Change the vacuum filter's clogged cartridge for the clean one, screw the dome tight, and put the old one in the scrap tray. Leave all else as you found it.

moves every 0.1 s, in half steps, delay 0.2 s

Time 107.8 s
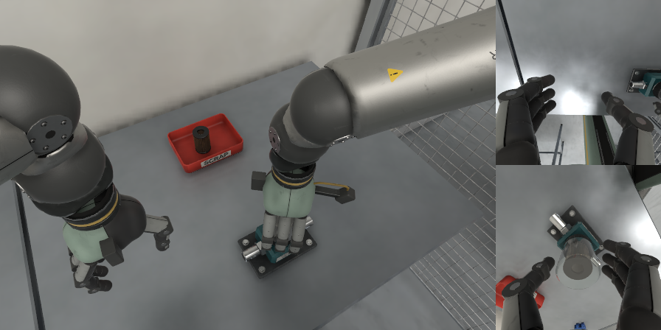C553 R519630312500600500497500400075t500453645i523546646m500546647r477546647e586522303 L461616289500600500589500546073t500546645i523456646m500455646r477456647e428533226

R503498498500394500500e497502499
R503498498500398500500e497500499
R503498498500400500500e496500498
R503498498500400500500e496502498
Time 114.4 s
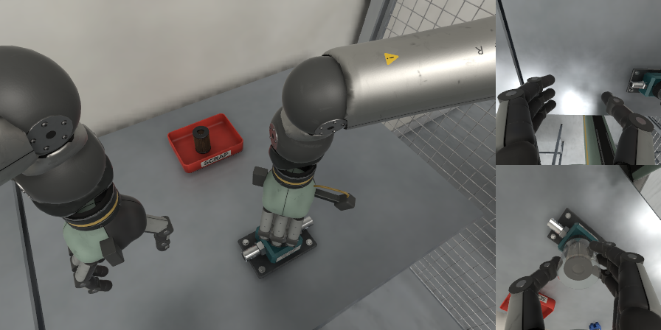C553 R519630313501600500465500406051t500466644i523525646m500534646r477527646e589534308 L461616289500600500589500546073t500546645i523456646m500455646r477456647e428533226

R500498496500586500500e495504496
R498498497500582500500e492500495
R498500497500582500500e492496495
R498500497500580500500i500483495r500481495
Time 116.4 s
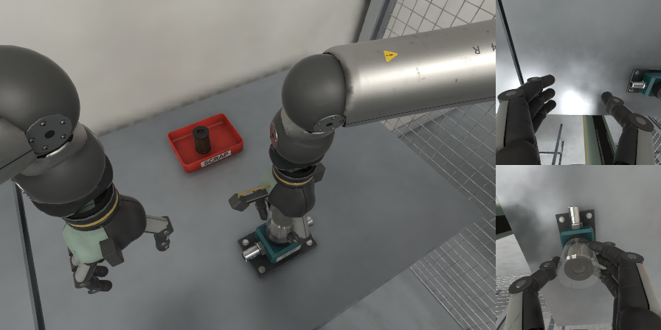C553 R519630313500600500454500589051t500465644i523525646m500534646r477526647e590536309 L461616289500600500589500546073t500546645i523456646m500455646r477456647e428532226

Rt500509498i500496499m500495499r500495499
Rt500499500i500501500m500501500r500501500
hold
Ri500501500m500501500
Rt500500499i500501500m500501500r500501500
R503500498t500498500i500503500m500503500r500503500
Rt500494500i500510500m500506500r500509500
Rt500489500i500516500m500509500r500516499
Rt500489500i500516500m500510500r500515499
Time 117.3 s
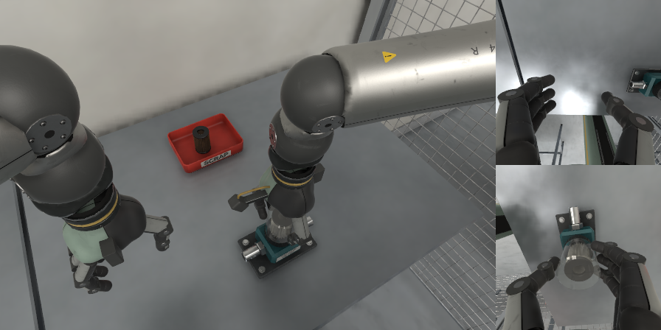C553 R519631312500600500454500589058t500462644i523528646m500537646r477530647e590536309 L461616289500600500589500546073t500546645i523456646m500455646r477456647e428532226

Rt500493501i500510500m500506500r500509500
Rt500498500m500502500
Rt500501500m500499500
hold
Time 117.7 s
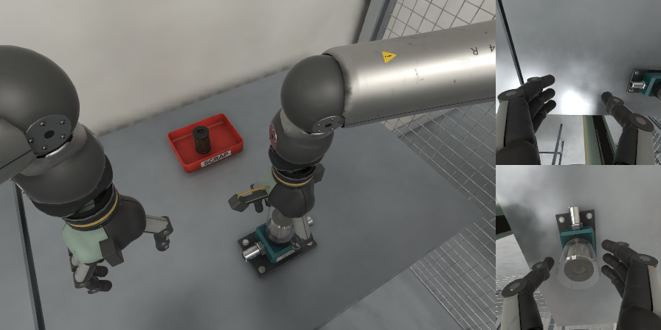C553 R519631312500600499454500589077t500451645i523545646m500547646r477546647e590536309 L461616289500600500589500546073t500546645i523456646m500455646r477456647e428532226

hold
R503498498500480500500
R503498498500458500500
R501498497500446500500e492482491
R501498497500442500500
R502496499500436500500
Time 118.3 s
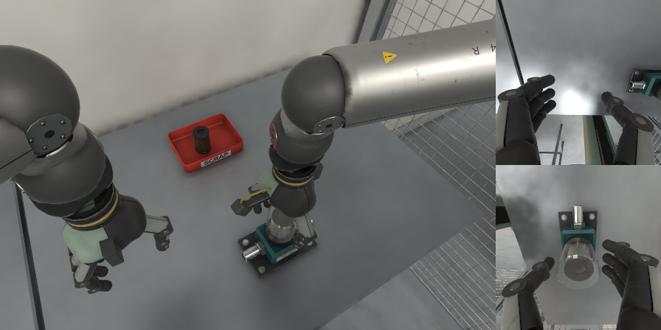C553 R519631313500600500441501581076t500453645i523545646m500546646r477546647e590535309 L461616289500600500589500546073t500546645i523456646m500455646r477456647e428532226

R503496498500430500500
R503498498501426502500e493476488
R503498498500424500500
R502496499500418500500
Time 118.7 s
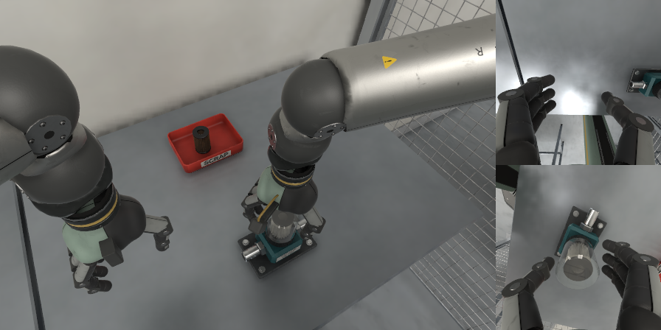C553 R519630313501600500410501544076t500453645i523545646m500546646r477546647e588531307 L461616289500600500589500546073t500546645i523456646m500455646r477456647e428533226

R501496497500414500500
R502498499500410500500e488474484
R502500499498408501500
R502498499498404501500e493490492
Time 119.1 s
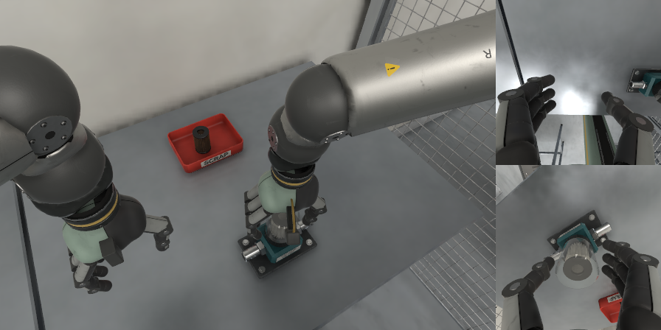C553 R519630312501600500401501485076t500453645i523545646m500546646r477546647e587526304 L461616289500600500589500546073t500546645i523456646m500455646r477456647e428533226

R503498498500402500500e497504499
R503498498501402502500
R502498496501400502500e496498498
R502496496500398500500e498506504
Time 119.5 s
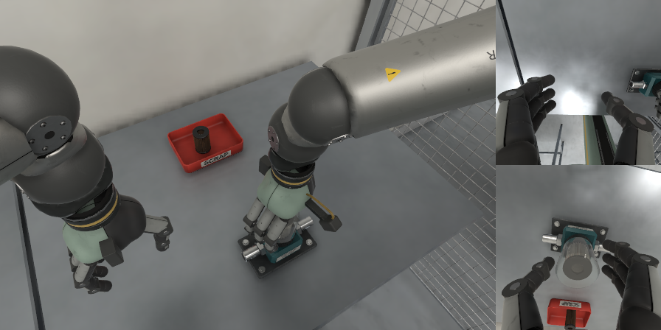C553 R519630313501600500436500423075t500453645i523545646m500546646r477546647e586523303 L461616289500600500589500546073t500546645i523456646m500455646r477456647e428533226

R503500498500396500500e496504500
R502500499500398500500e495500496
R501500497500394500500e496506498
R502498499500396500500e498506501
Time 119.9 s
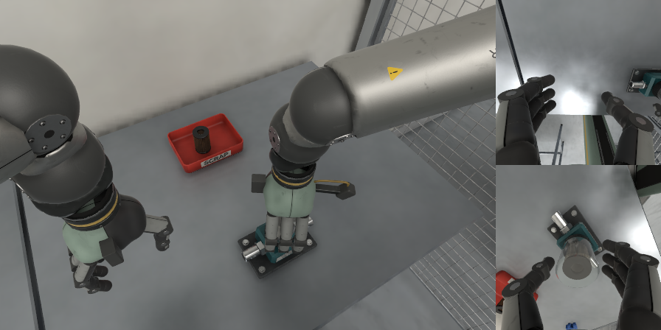C553 R519630312500600500507500400075t500453645i523545646m500546646r477546647e586522303 L461616289500600500589500546073t500546645i523456646m500455646r477456647e428532226

R503498498500396500500e498502501
R503498498501396502500e497502499
R503500498501398502500e497502499
R504498500500400500500e497502499
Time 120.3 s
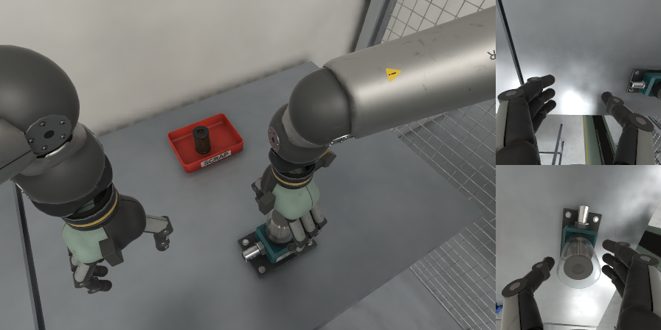C553 R519630312500600500576500435075t500453645i523545646m500546646r477546647e586522303 L461616289500600500589500546073t500546645i523456646m500455646r477456647e428533226

R504498500500400500500e497502499
R503500498500402500500e497506499
R501498497500406500500e495500496
R501496497500410500500e495500499
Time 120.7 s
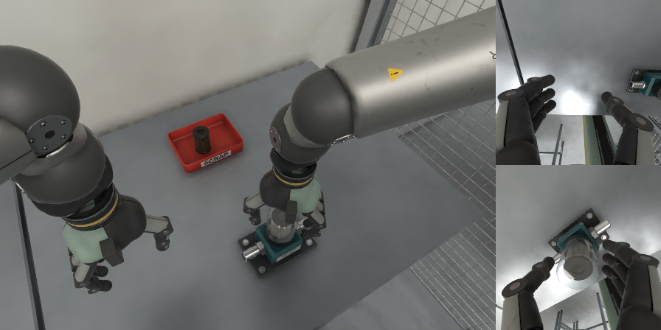C553 R519630312500600500600500505075t500453645i523545646m500546646r477546647e586522303 L461616289500600500589500546073t500546645i523456646m500455646r477456647e428533226

R502498496500412500500e496500498
R503500498500416500500e498504501
R503498498501420502500
R502496499501424502500
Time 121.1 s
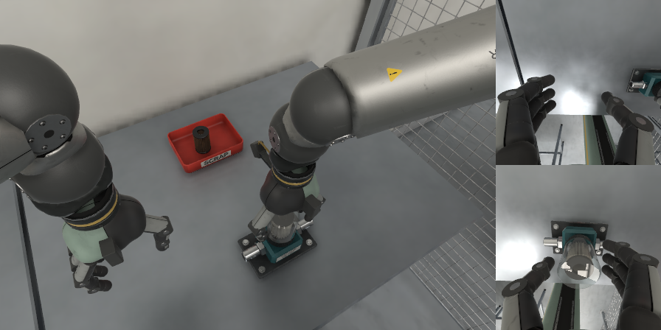C553 R519630312500600500573500568075t500453645i523545646m500546646r477546647e586522302 L461616289500600500589500546073t500546645i523456646m500455646r477456647e428533226

R503500498500430500500
R502498496500436500500
R502498496500440500500
R502498499500444500500e496504498
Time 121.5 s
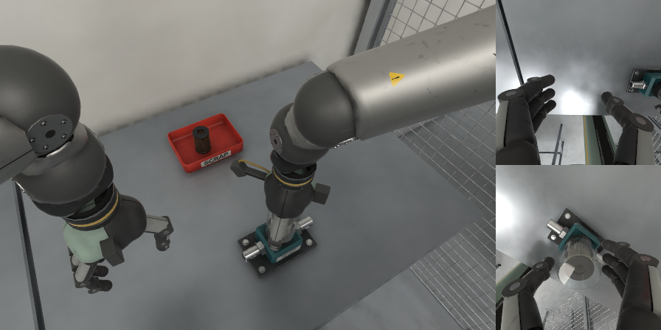C553 R519630312500600500524500597075t500453645i523545646m500546646r477546647e585519301 L461616289500600500589500546073t500546645i523456646m500455646r477456647e428532226

R502498499500454500500
R502498499500472500500
R503498498500490500500
hold
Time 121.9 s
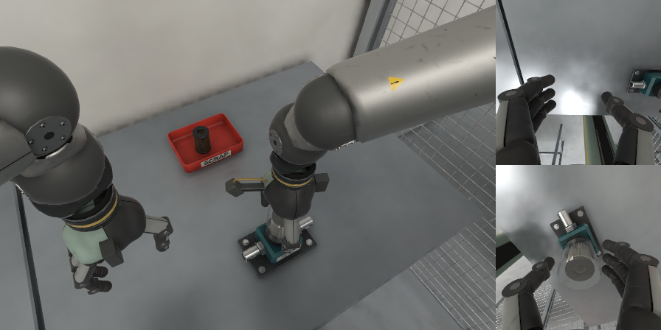C553 R519630312500600500483500599075t500453645i523545646m500546646r477546647e584518299 L461616289500600500589500546073t500546645i523456646m500455646r477456647e428533226

hold
Rt500502500i500498500m500498500r500498500
Rt500505500i500495500m500495500r500495500
Rt500505500i500495500m500495500
Rt500505500i500495500m500495500r500495500
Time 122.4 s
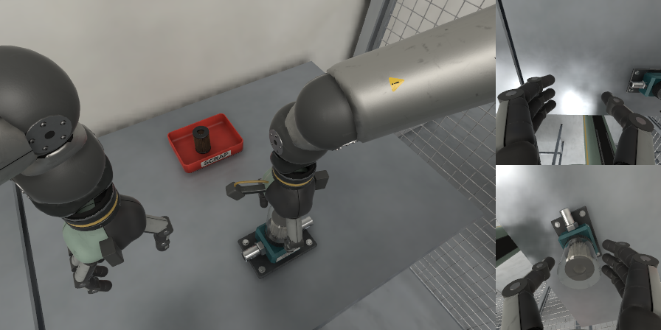C553 R519630312500600500478500598074t500453645i523544646m500545646r477545647e584517299 L461616289500600500589500546073t500546645i523456646m500455646r477456647e428533226

Rt500505500i500495500m500495500r500495500
Rt500505500i500495500m500495500r500495500
Rt500505500i500495500m500495500r500495500
Rt500505500i500495500m500495500r500495500
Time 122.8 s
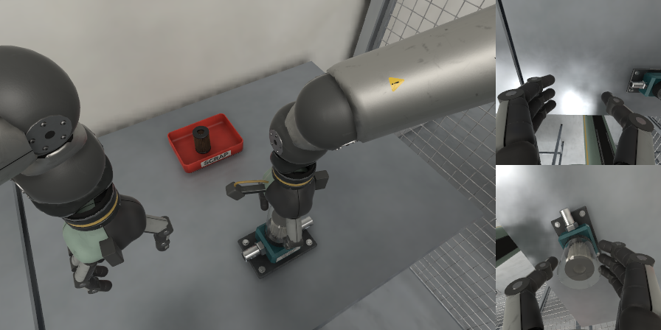C553 R519630312500600500479500598062t500459645i523538646m500539646r477539647e584517299 L461616289500600500589500546073t500546645i523456646m500455646r477456647e428533226

Rt500505500i500495500m500500501r500495500
Rt500505500i500495500m500501500r500495500
Rt500499500i500495500r500495500
Rt500499500i500495500r500495500
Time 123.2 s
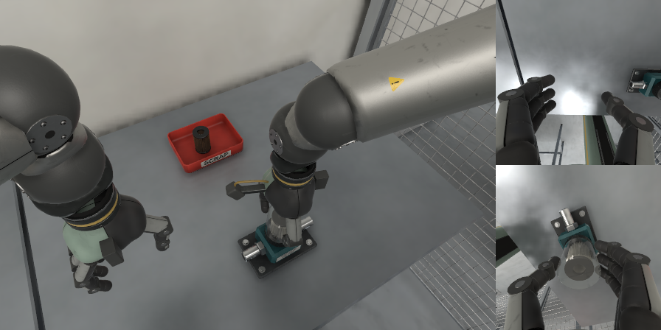C553 R519630312500600500479500598056t500463645i523532647m500537647r477533647e584517299 L461616289500600500589500546073t500546645i523456646m500455646r477456647e428533226

Ri500495500r500495500
Ri500495500r500495500
Ri500501500r500498500
R502498496500502500500t500513498i500495498m500494499r500494498
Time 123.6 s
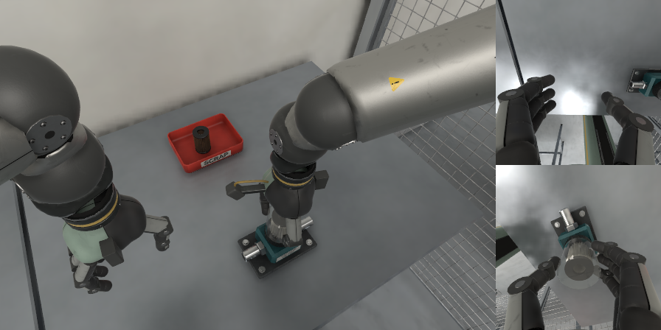C553 R519630312500600500479500598057t500463645i523527647m500538647r477528647e584517299 L461616289500600500589500546073t500546645i523456646m500455646r477456647e428533226

R502498496500516500500t500525494i500488497m500487498r500488497
R503498498500532500500t500534489i500482495m500482497r500483495
R503498498501548502500r500482495
R504498500501560502500t500533488i500481495m500480496r500480494
R504498500500572500500
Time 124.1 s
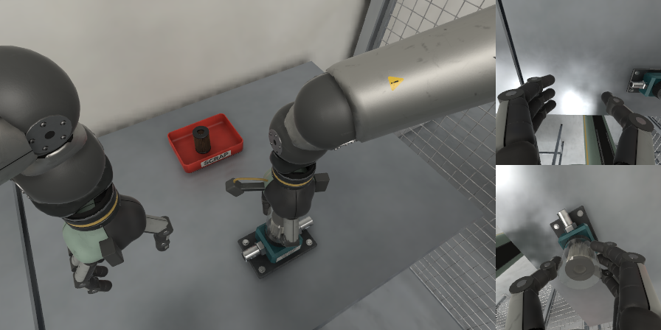C553 R519630312500600499490501600052t500466645i523526646m500536646r477527647e584518300 L461616289500600500589500546073t500546645i523456646m500455646r477456647e428533226

R504498500500578500500
R503498498500582500500
R503498498500582500500
R503498498500582500500
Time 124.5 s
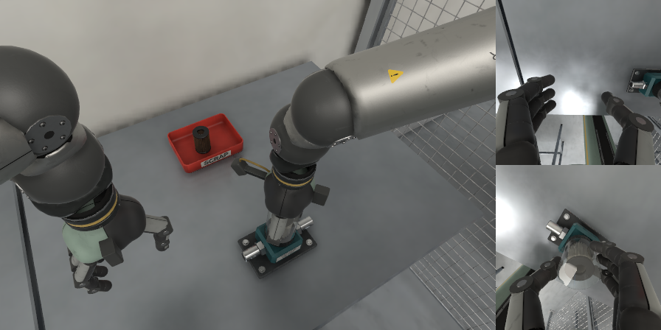C553 R519630312500600500541500591051t500466645i523526646m500535646r477527647e587522303 L460616289500600500589500546073t500546645i523456646m500455646r477456647e428533226

R502498496500584500500
R502498496500584500500
R502498496500582500500
R502498496500584500500
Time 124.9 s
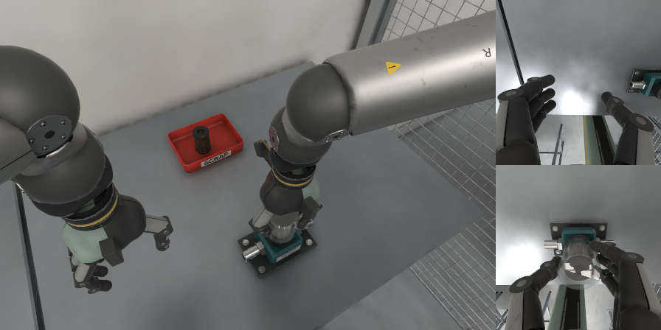C553 R519631312500600500587500549051t500466645i523526646m500535646r477527647e588528306 L461616289500600500589500546073t500546645i523456646m500455646r477456647e428533226

R502498496500584500500
R502498496500584500500e499514503
R502498496500582500500
R502498496500582500500e497506499
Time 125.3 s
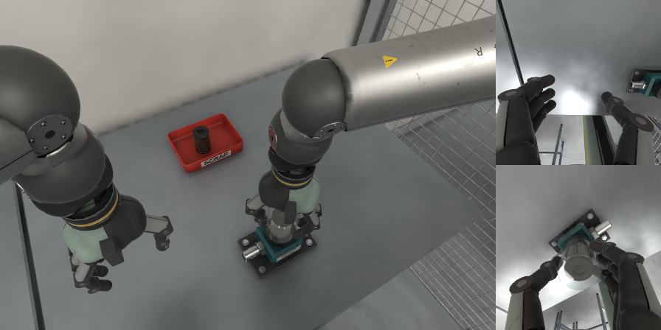C553 R519631313500600500599500488051t500466645i523526646m500535646r477527647e589533308 L461616289500600500589500546073t500546645i523456646m500455646r477456647e428533226

R502498496500584500500e496500498
R501498495500582500500e496498498
R501498495500582500500e496498498
R501498495501580502500
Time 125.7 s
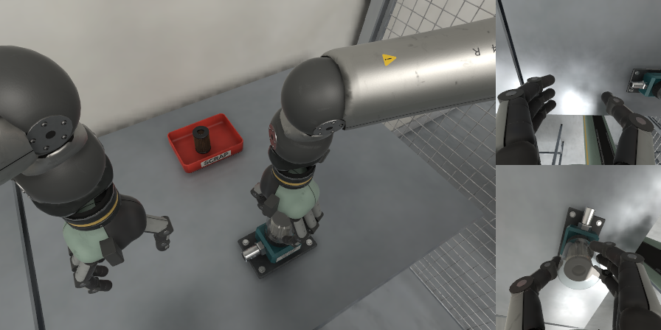C553 R519631313500600500574500433051t500466645i523526646m500535646r477527647e589534308 L461616289500600500589500546073t500546645i523456646m500455646r477456647e428533226

R501498495501584502500e496502498
R501498495498582501500
R499498494500584500500e492496495
R499498494500584500500
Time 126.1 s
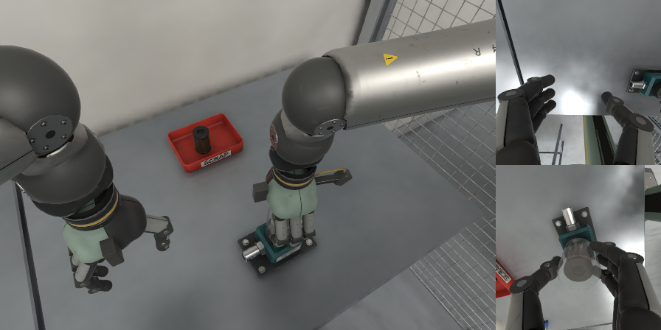C553 R519631313500600501521501402051t500466645i523525646m500535646r477526647e589535309 L461616289500600500589500546073t500546645i523456646m500455646r477456647e428533226

R500498496500582500500e496500498
R500498496501584502500e497500499
R500498496501584502500e496496498
R500498496500582500500e496500498
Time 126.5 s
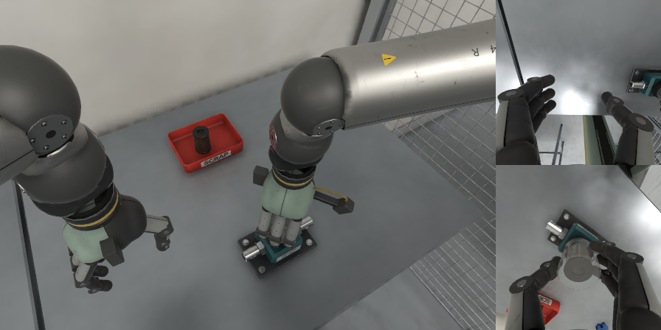C553 R520631313501600500459500409051t500466645i523525646m500535646r477526647e589535309 L461616289500600500589500546073t500546645i523456646m500455646r477456647e428533226

R500498496500582500500e493500497
R498500497501582502500e496500498
R498500497501584502500
R499500498500584500500e496504498
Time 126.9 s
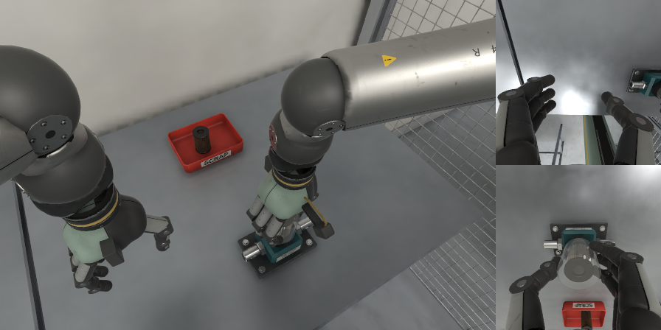C553 R520631312501600500413501450051t500466645i523525646m500535646r477526646e589534308 L461616289500600500589500546073t500546645i523456646m500455646r477456647e428533226

R499500498500582500500
R499500498500574500500e495502499
R499500498500566500500e496496498
R499500498501560502500
